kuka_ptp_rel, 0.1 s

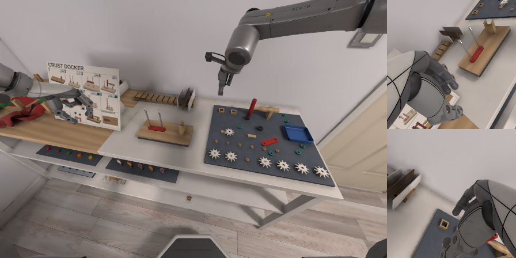R joints 112 55 -103 93 -99 57 -98, 686 -113 210, 3 12 -99, 98 -21 1, 27, tips 15 21 123, 17 81 124, 7 47 80, -11 43 71. L joints 120 107 -129 107 -55 43 145, 511 406 204, 0 0 -100, -78 62 0, 30, tips 15 -28 135, 26 -74 136, 7 -74 135, -11 -44 71. Torso joints 630. Base. Head 0 46. Camera 136 2 530, 70 0 -72, 0 -100 0

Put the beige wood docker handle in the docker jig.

R: PTP_REL {A1 -0.80, A2 2.12, A3 -0.13, A4 -0.62, A5 0.37, A6 -0.57, A7 -3.28}
R: GRIP(26.8)
L: GRIP(29.8)
